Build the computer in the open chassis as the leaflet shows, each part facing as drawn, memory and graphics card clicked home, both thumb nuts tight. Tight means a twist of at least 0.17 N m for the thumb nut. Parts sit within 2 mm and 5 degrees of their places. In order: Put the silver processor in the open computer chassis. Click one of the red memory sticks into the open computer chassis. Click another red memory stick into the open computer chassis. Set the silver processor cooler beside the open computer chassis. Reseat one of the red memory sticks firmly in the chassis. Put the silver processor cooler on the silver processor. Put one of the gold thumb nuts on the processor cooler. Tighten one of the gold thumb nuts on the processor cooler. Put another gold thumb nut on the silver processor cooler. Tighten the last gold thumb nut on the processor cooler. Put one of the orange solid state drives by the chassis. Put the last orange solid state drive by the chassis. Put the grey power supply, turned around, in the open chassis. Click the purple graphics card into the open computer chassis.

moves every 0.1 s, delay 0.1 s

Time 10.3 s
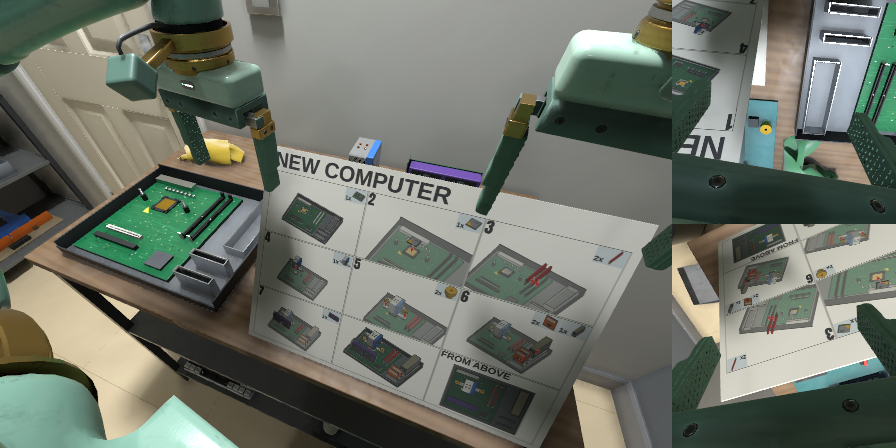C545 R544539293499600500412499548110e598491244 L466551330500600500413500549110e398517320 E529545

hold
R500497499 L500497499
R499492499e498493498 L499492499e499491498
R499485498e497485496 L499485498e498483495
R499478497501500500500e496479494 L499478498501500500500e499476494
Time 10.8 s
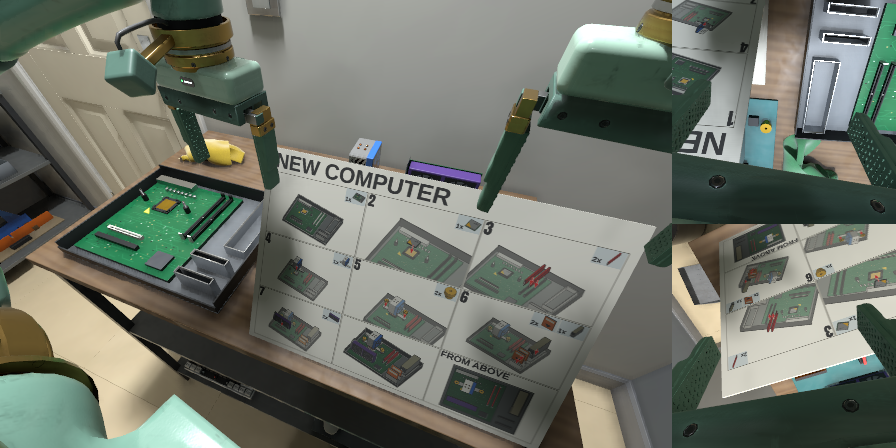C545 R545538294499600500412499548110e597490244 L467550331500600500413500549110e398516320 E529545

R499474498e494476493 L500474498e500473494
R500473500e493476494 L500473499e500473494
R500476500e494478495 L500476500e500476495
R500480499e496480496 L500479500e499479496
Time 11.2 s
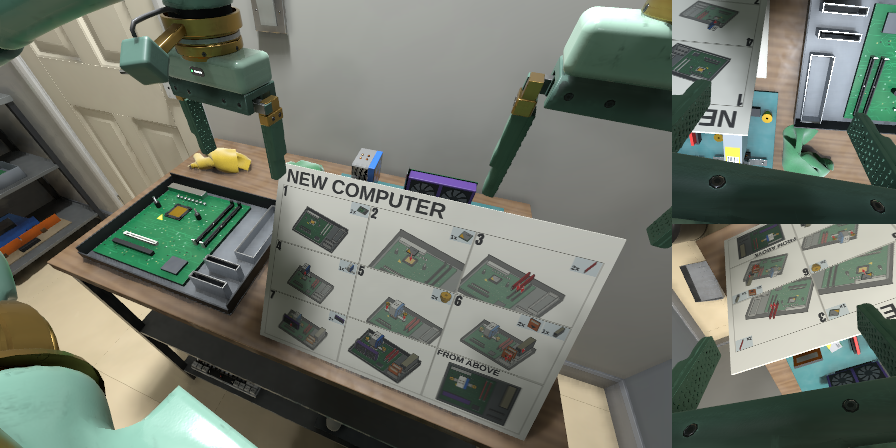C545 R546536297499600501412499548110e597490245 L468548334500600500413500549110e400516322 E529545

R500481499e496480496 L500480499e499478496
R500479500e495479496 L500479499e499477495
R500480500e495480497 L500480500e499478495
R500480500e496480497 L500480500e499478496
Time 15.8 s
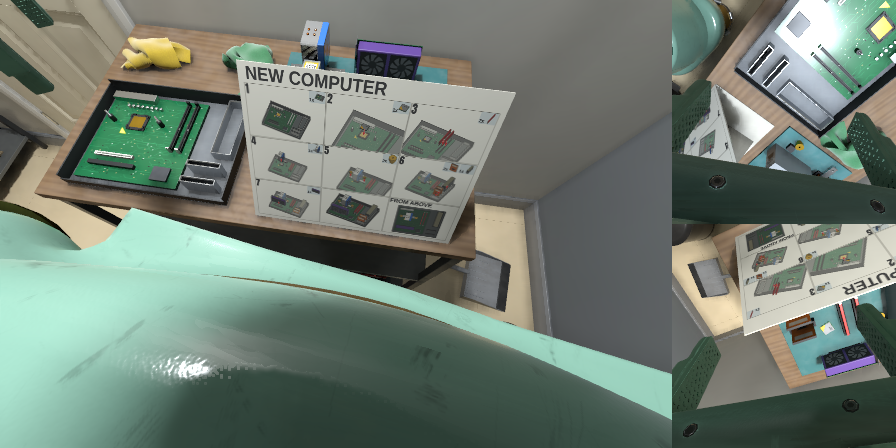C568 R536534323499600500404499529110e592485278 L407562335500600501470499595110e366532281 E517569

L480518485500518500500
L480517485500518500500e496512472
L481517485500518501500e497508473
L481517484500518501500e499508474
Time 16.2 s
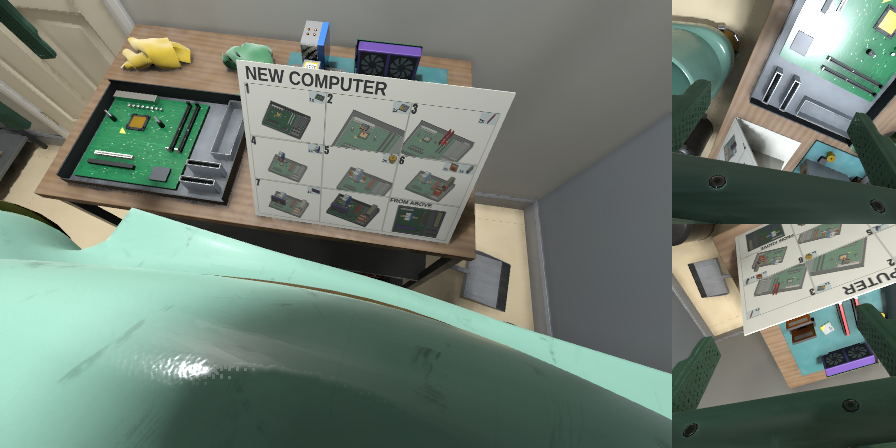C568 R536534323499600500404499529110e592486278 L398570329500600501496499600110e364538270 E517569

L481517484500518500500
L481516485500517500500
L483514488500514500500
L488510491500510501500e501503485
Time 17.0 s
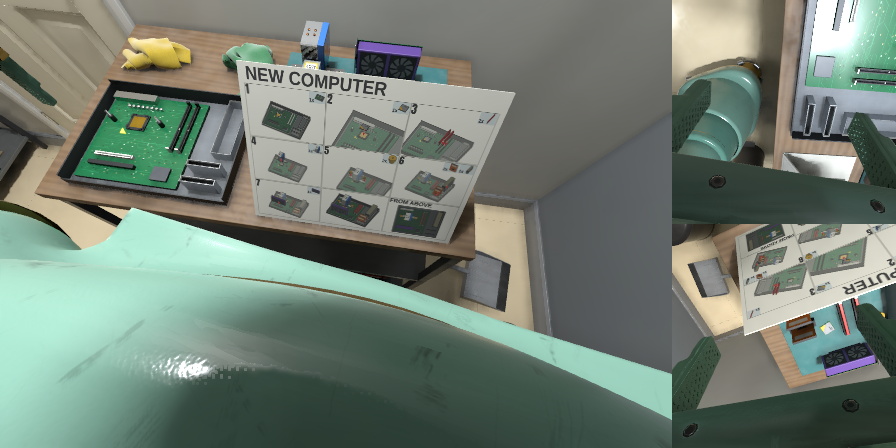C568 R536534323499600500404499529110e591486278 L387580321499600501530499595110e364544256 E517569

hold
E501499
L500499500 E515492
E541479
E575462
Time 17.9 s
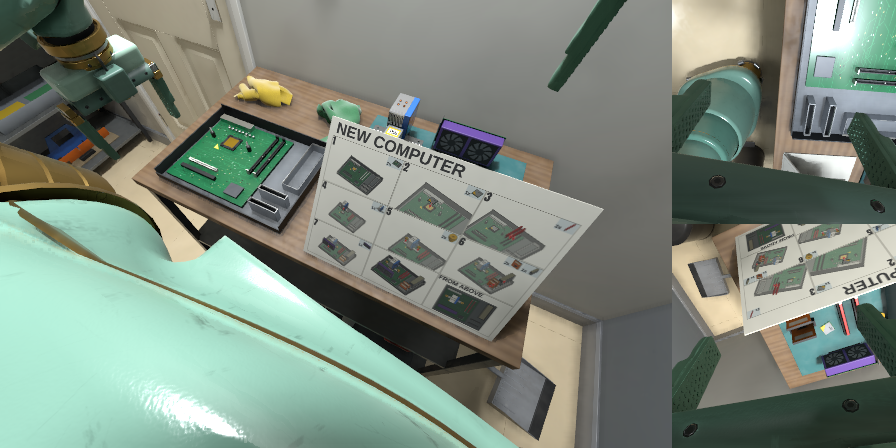C557 R564536299499600500423499564110e598488235 L426582353500600501565499576110e380546302 E540557

E643429
E622439
E592454
E555472
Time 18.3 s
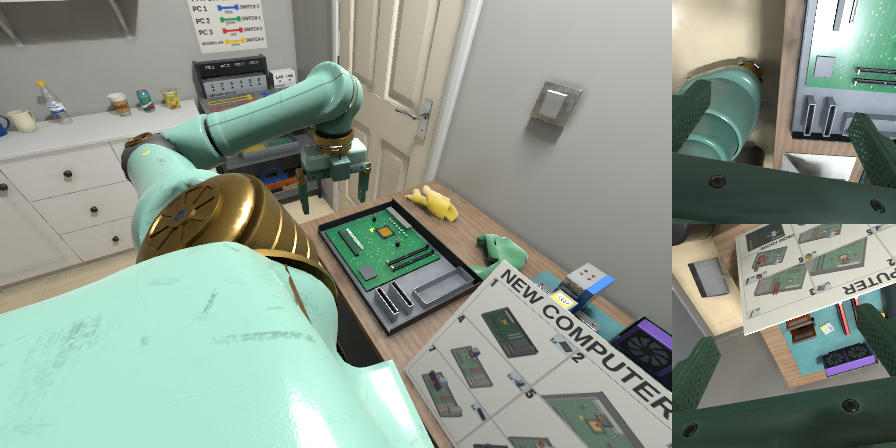C540 R588541245499600500473499596110e579493173 L506587369500600501597499525110e438551353 E575540

hold
hold
hold
hold
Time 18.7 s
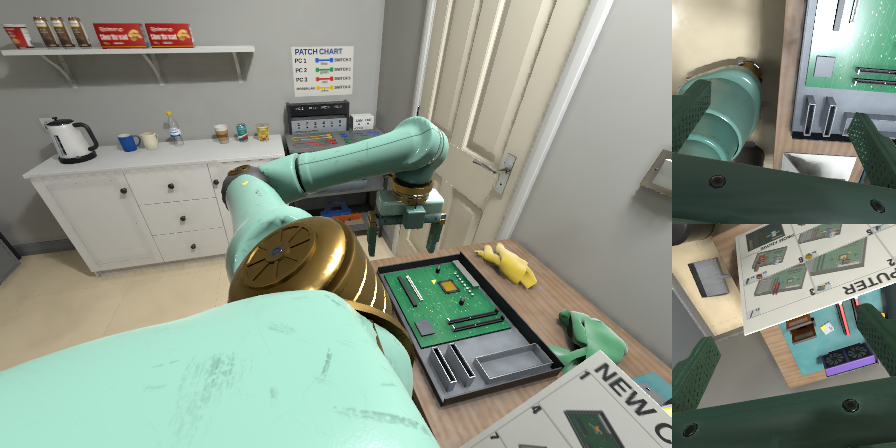C534 R588543226500600501492499600110e567494158 L531589364501600501600499507110e462553361 E586534

hold
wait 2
B497504500
B493511500
B489518500
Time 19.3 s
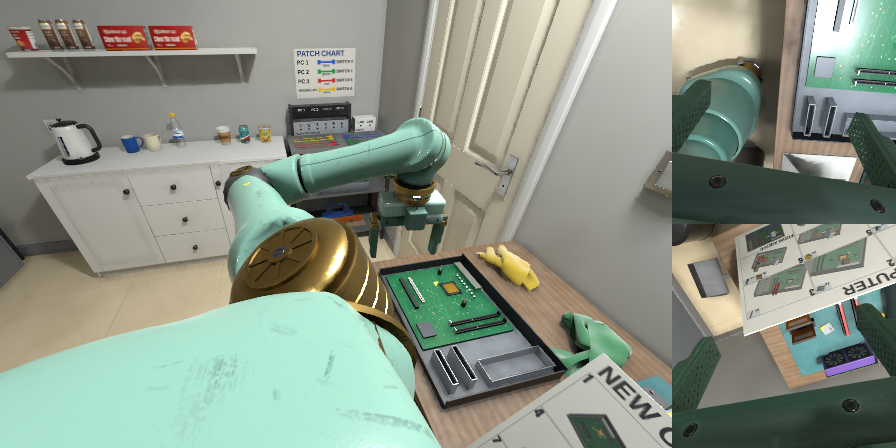C534 R588543226499600501492499600110e566494158 L532589364500600501600500507110e462553361 E586534

B485524500
B482528500
B480530500
B480531500
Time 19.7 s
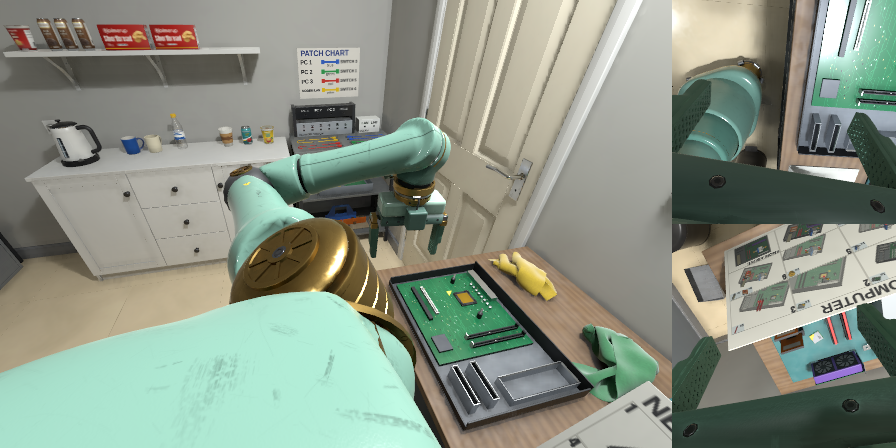C534 R588543226500600501492499600110e568494156 L532589364501600501600499506110e464553359 E586534

B481529500
B484525500
B487520500
B492513500
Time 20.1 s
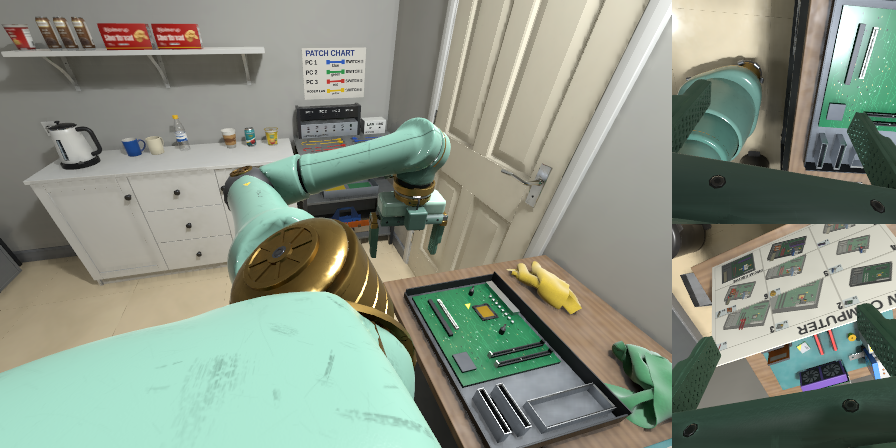C534 R588543226500600500492500600110e568494156 L532589364501600501600499506110e464553359 E586534

B497505501
B500502506
B502503514
B504505524
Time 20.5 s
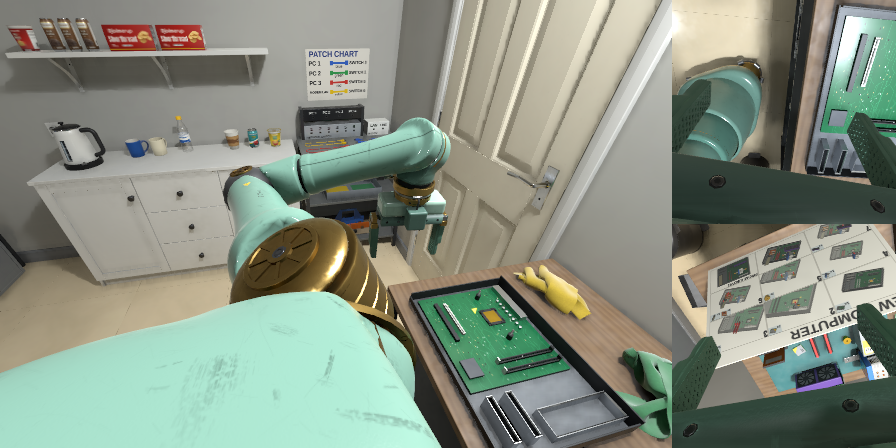C534 R588543226500600501492499600110e566494157 L532589364501600501600499507110e463553361 E586534

B505508533
B506510542
B508511550
B509513558
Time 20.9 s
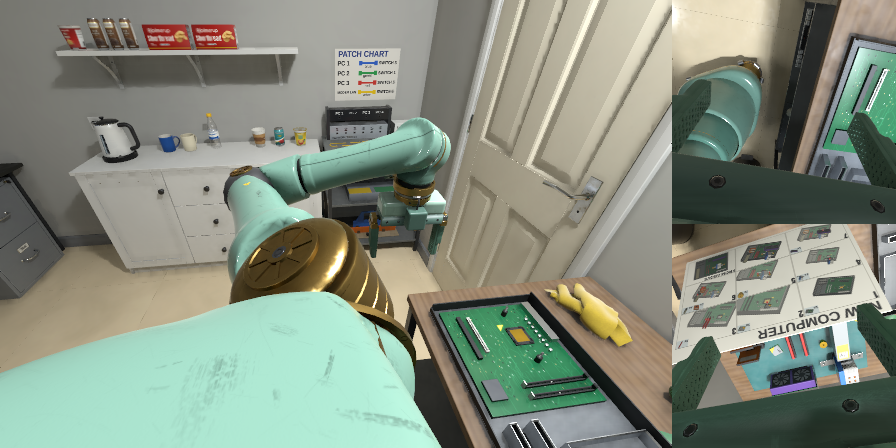C534 R588543226500600501492499600110e565494155 L532589364501600501600499506110e465553361 E586534

B509515564
B510517571
B511517575
B512519580
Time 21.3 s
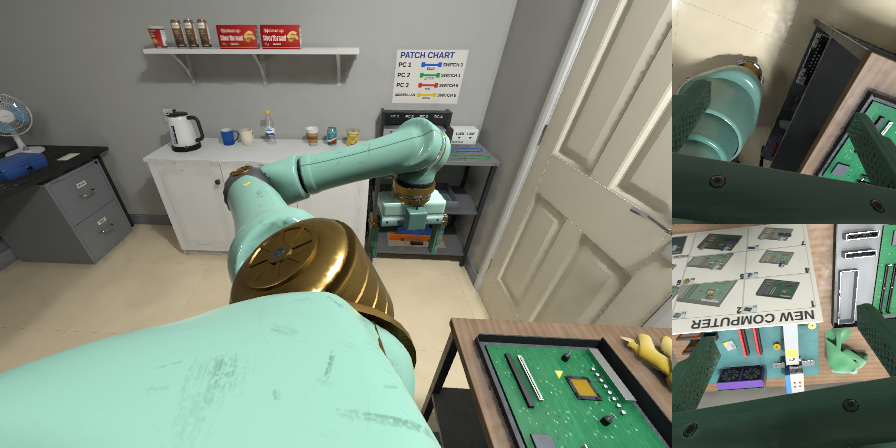C534 R588543226500600501492499600110e564494154 L532589364501600501600499506110e466553360 E586534

B512519582
B512520585
B512520586
B511520584
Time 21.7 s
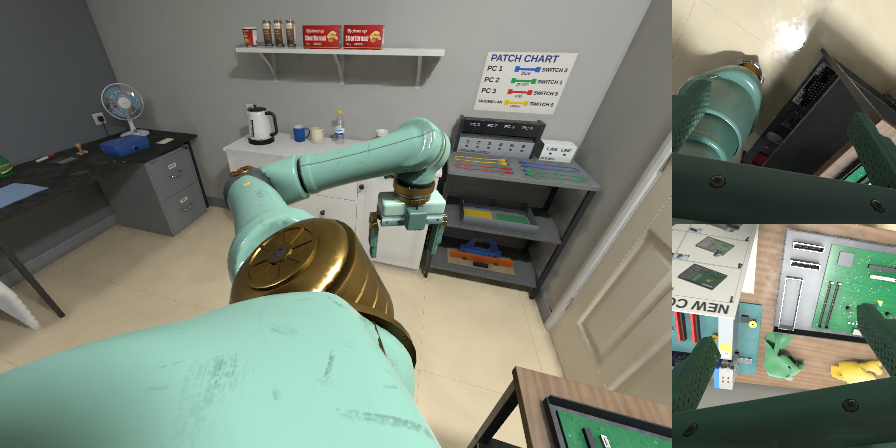C534 R588543226499600501492499600110e564494154 L532589364501600501600499507110e465553360 E586534

B512520585
B512520581
B511519578
B510517574
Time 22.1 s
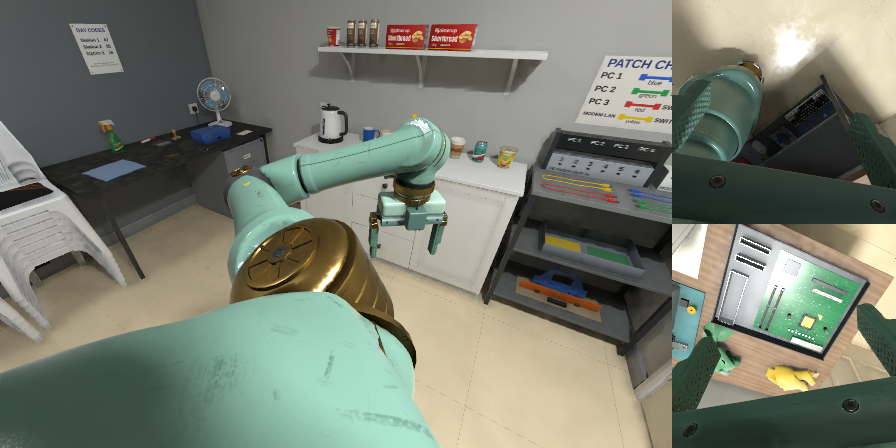C534 R588543226499600501492499600110e564494154 L532589364501600501600499506110e465553360 E586534

B510516568
B509514561
B508513554
B507511547
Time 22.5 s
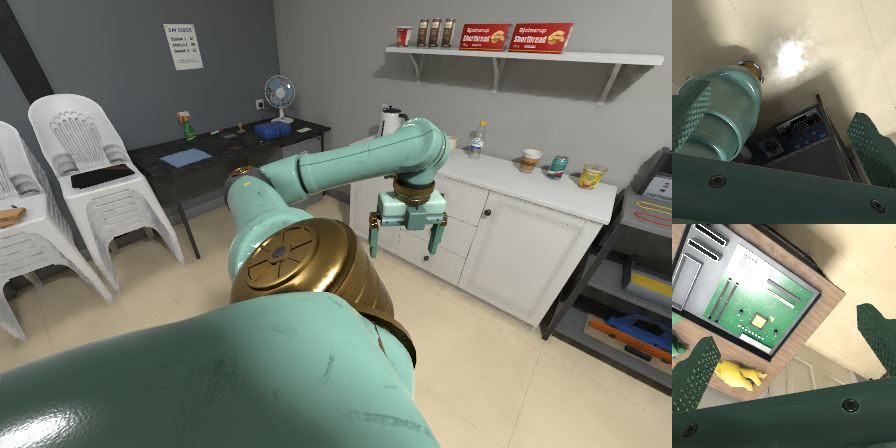C534 R588543226499600500492500600110e564494155 L532589364501600501600499506110e465553361 E586534

B506509537
B504507530
B503504521
B502502510
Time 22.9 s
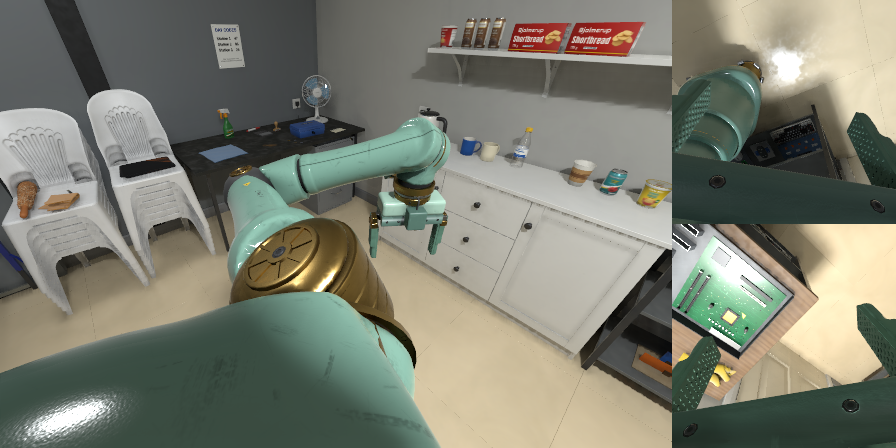C534 R588543226499600500492500600110e566494156 L532589364501600501600499506110e463553361 E586534

hold
hold
hold
hold
E495501
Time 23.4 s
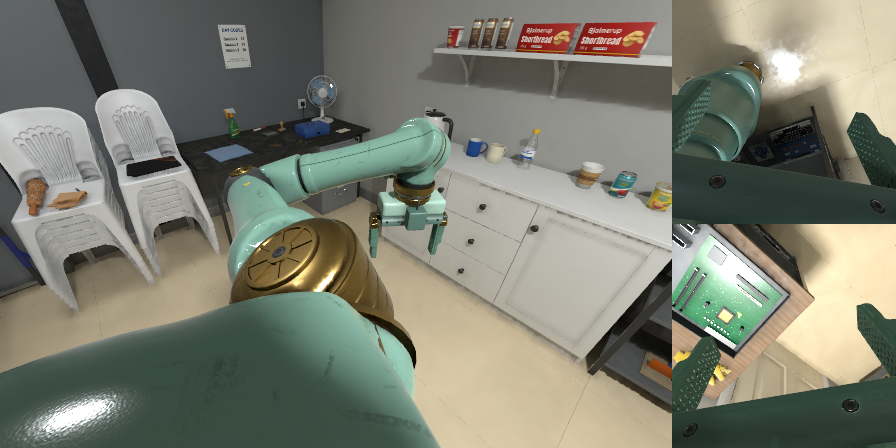C534 R588543226500600501492499600110e567494157 L532589364501600501600499506110e463553361 E586534

E479502
E455503
E427505
E401506
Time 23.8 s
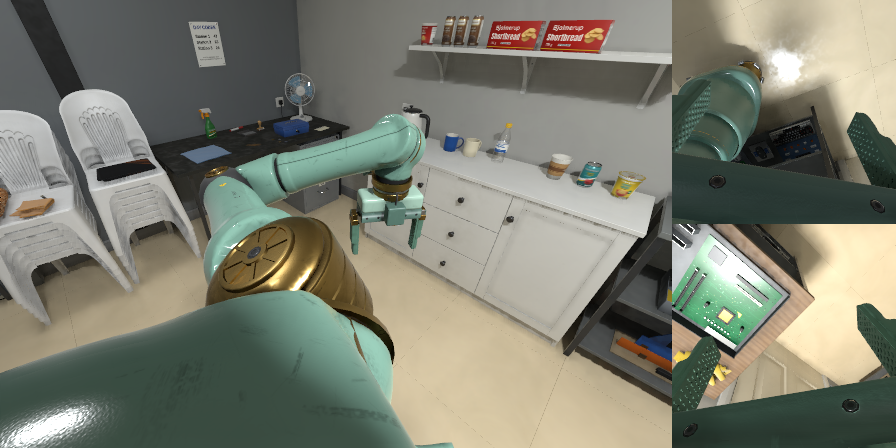C535 R588543239499600500478499598110e576494168 L512589367500600501598499521110e444553354 E577535

E376508
E355510
E338511
E327512
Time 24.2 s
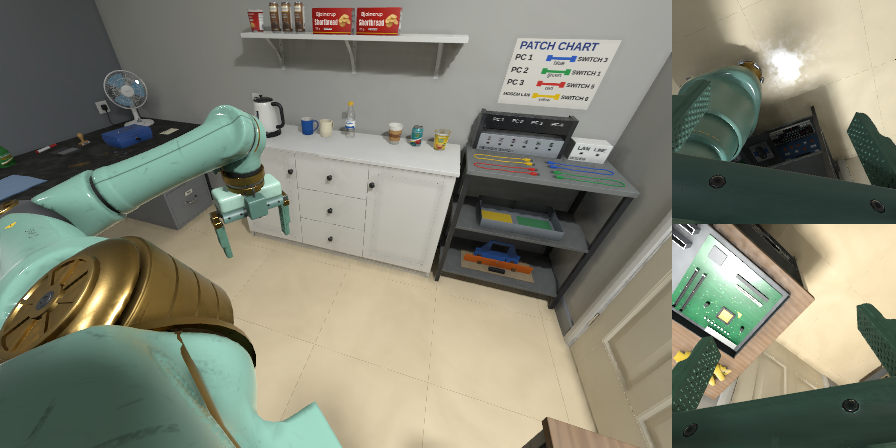C536 R574542280499600500436499577110e596494211 L448588359500600501577499563110e393552316 E550537

E320512
E319512
E323512
E333511
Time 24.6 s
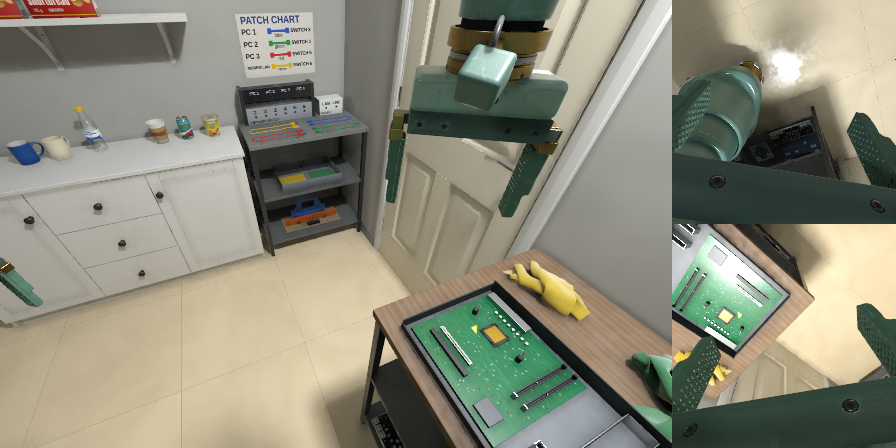C539 R521541319499600500401499512110e584493284 L375587291499600501513499599110e364551222 E507540

E347510
E367509
E391507
E418505
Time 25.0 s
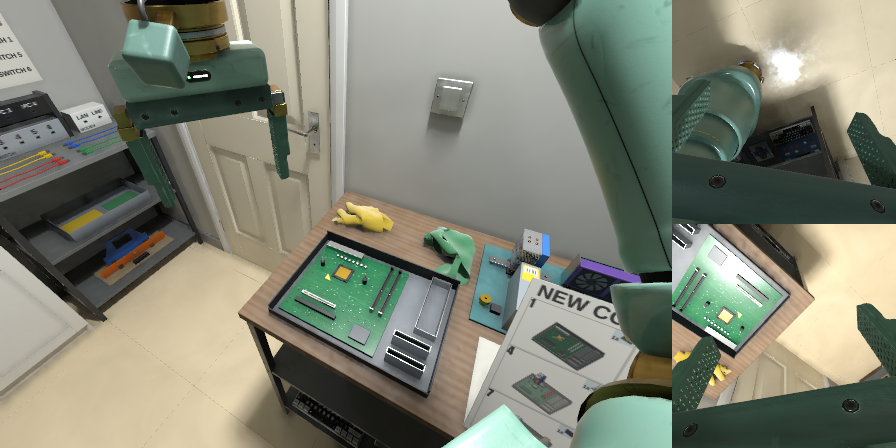C542 R465540316500600499413499451110e536492325 L364587206499600500452499588110e396550145 E471542

E447503
hold
hold
hold
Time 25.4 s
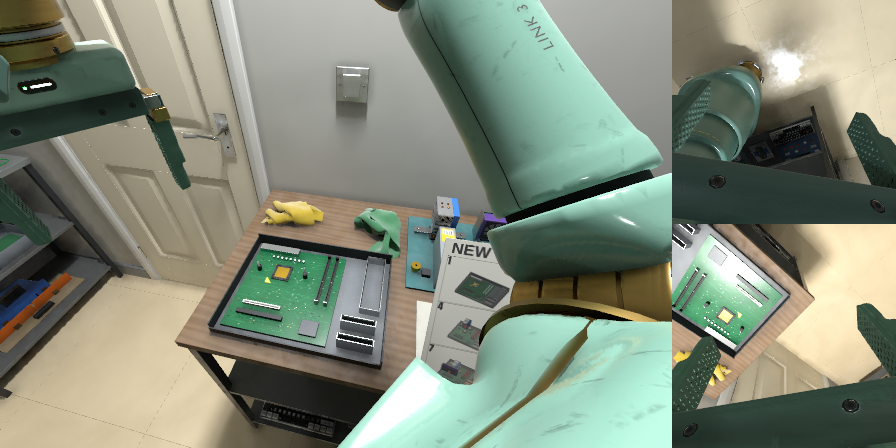C542 R446540306500600499427499432110e514492331 L374586176499600500433499574110e419550123 E457543

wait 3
R501501501
R504507504500503500500
R508514508500507500500
R513523513500511500500
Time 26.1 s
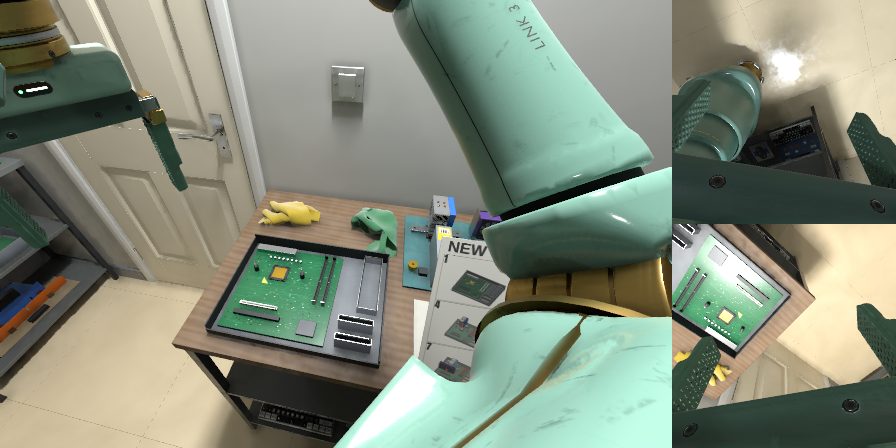C542 R446541306500600499426500433110e513492332 L374586175499600500432499574110e420550123 E457543

R516530516500514500500
R518533518500516500500
R519533519500516500500
R519533519500516500500
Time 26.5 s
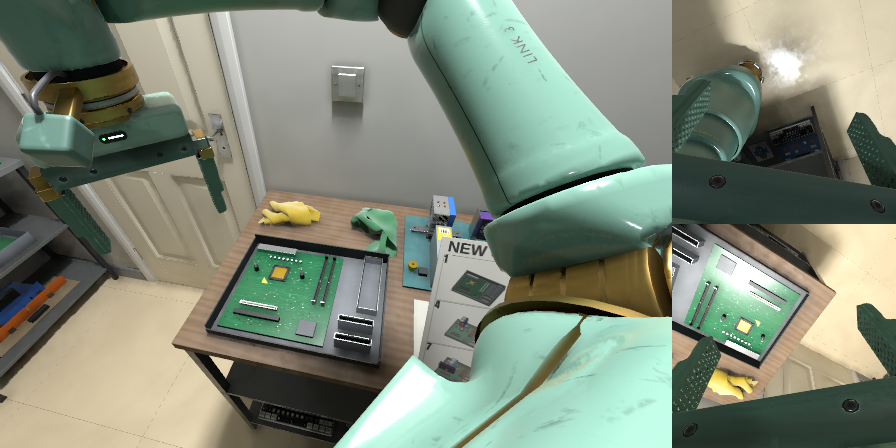C542 R452553312500600500415499448110e519499339 L374586175499600500432499574110e420550123 E457543

R519533519500515500500
R519534519500515500500
R519535520500516500500
R519535520500516500500
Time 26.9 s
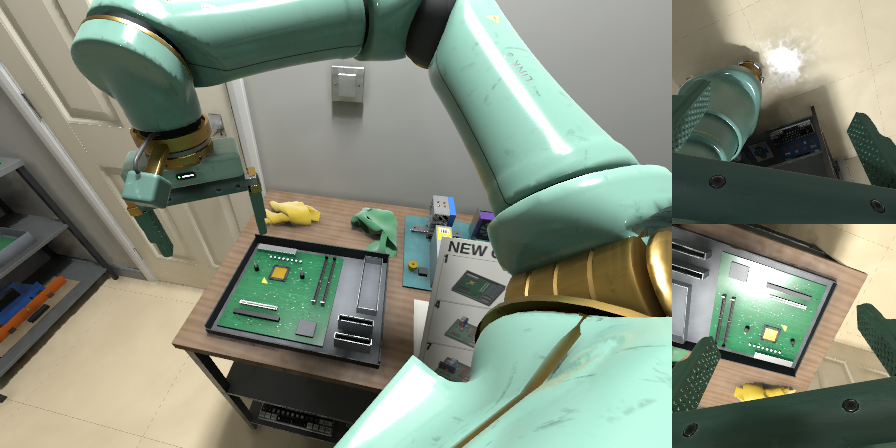C542 R460567320499600499405499468110e528507345 L374586175499600500432499574110e420550123 E457543

R518534520500516500500
R518534519500516500500
R518533518501515500500
R515527514501512500500
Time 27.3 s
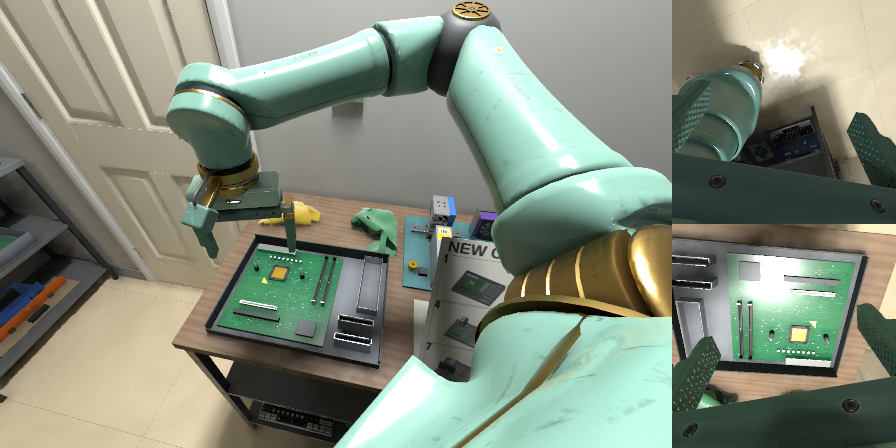C542 R467582329499600499400499492110e536516350 L374586175499600500432499574110e420550123 E457543

R510521510500509500500
R505511505500505500500
hold
hold
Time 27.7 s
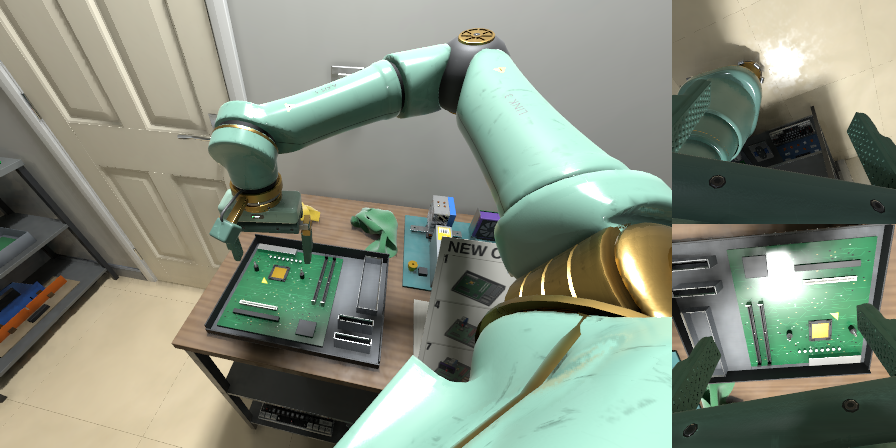C542 R471591333499600500400499505110e541522351 L374586175499600500432499574110e420550123 E457543

hold
hold
R508497503
R518495506500499500495
R530492510
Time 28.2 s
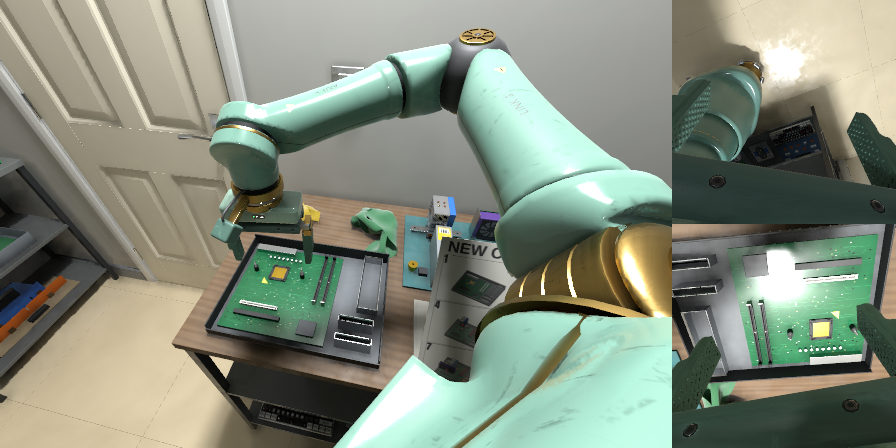C542 R473591334499600500400499506110e542521351 L374586175499600500432499574110e420550123 E457543

R538490513500500500497
R542488515500500500500
R544489515500499499496
R543490514
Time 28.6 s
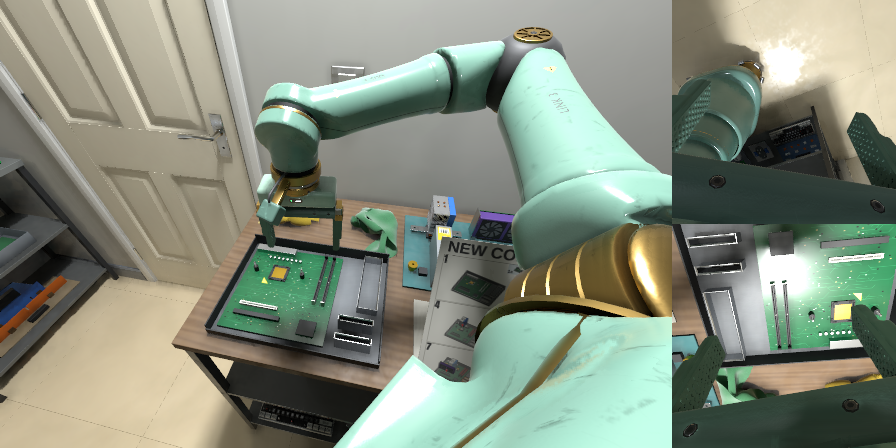C542 R487587339499600500400499505102e558521349 L374586175499600500432499574110e420550123 E457543

R542490514500499499497
R541489513
R540489514500499499497
R541489514
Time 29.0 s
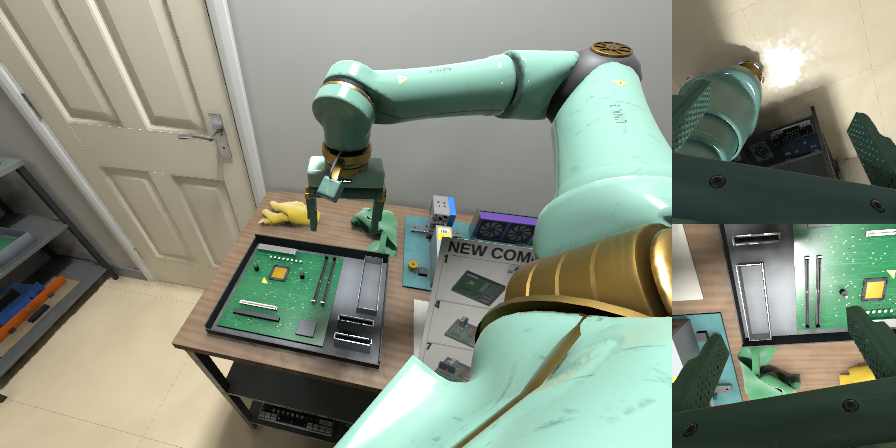C542 R504583344499600500400499503095e577524343 L374586175499600500432499574110e420550123 E457543

R541489514500499499496
R541489515
R540489516500500499497
R541489516
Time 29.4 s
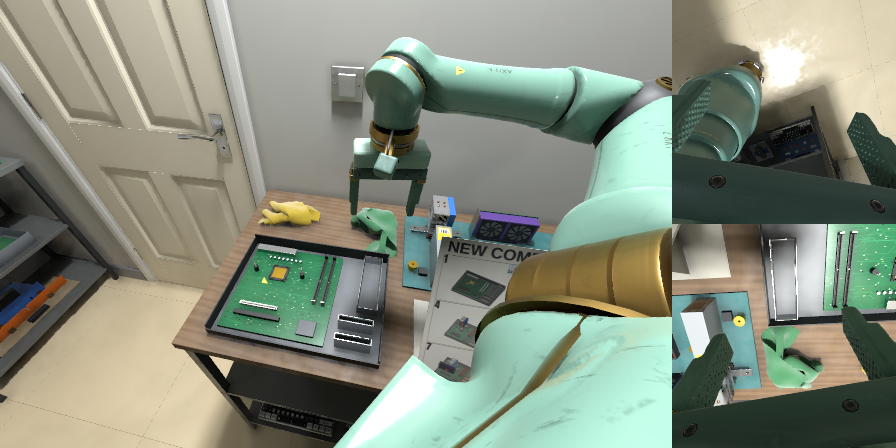C542 R521578350499600500400499502088e592532335 L374586175499600500432499574110e420550123 E457543

R543489516500499499497
R542489515
R541490514
R533492511
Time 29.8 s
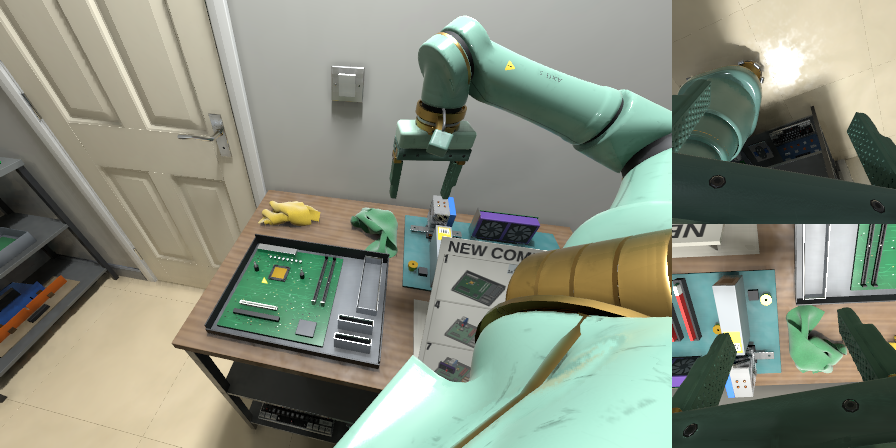C542 R538574357498600499400498501082e601540326 L374586175499600500432499574110e420550123 E457543

R524493508e509495489 Le500501500
R513496505501499499500e506491494
R504498502500499499497
hold
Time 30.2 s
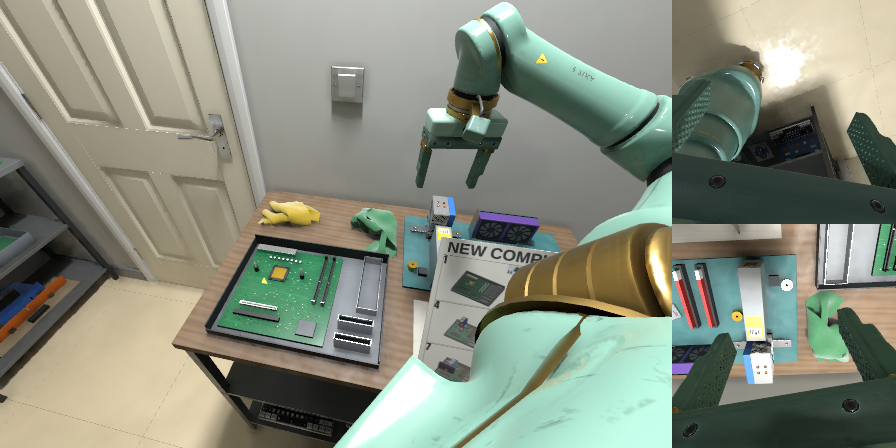C542 R549571360499600500400499500082e605540321 L374586175499600500432499574110e419551123 E457543

hold
R501500500
hold
hold
